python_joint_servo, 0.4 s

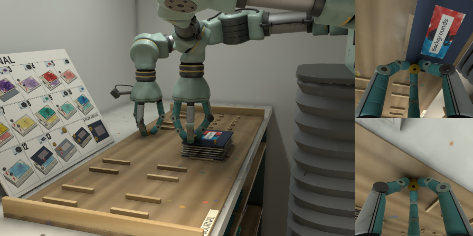R joints 87 7 -106 48 -108 90 -78, 638 -85 25, 0 0 -100, 1 -100 0, 20, tips 0 -19 146, 15 9 147, -15 9 147. L joints 100 19 -114 105 -109 80 -76, 458 58 61, 0 0 -100, -72 -69 0, 17, tips 0 18 146, 13 -9 145, -13 -8 146. Torso joints 331. Base. Camera 201 937 325, 31 -92 -23, -95 -32 0
right.servo_j([1.517, 0.130, -1.844, 0.833, -1.892, 1.579, -1.357])
right.gripper.move(0.020)
right.move_thumb(0.000, -0.019, 0.146)
right.move_index(0.015, 0.009, 0.147)
right.move_middle(-0.015, 0.009, 0.147)
left.servo_j([1.745, 0.332, -1.991, 1.830, -1.899, 1.396, -1.327])
left.gripper.move(0.017)
left.move_thumb(0.000, 0.018, 0.146)
left.move_index(0.013, -0.009, 0.145)
left.move_middle(-0.013, -0.008, 0.146)
torso.move(0.331)
base.move(0.000, 0.000, 0.000)

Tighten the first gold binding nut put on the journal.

right.servo_j([1.518, 0.130, -1.843, 0.835, -1.892, 1.579, -1.356])
right.gripper.move(0.005)
right.move_thumb(0.001, -0.014, 0.145)
right.move_index(0.007, 0.004, 0.143)
right.move_middle(-0.009, 0.006, 0.144)
left.servo_j([1.773, 0.317, -2.031, 1.833, -1.862, 1.350, -1.778])
left.gripper.move(0.003)
left.move_thumb(0.000, 0.000, 0.137)
left.move_index(-0.003, 0.006, 0.133)
left.move_middle(0.003, 0.006, 0.135)
